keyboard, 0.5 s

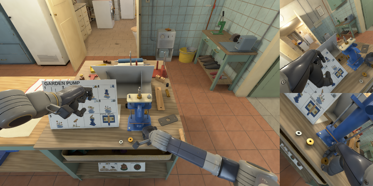R 41 701 355, 0 100 0, -29 0 96, 20, tips 15 28 124, 23 63 125, 6 63 125, -10 40 62, -21 40 56. L -206 388 342, 18 95 25, -26 29 -92, 20, tips 17 -23 106, 17 -72 108, 6 -43 74, -10 -40 66, -21 -39 60. Base. Head 0 43. Camera 718, 0 68 73, 100 0 0

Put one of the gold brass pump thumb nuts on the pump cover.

R> d3 r16 s4 x15 ring 0 0 -3 little -1 1 -3
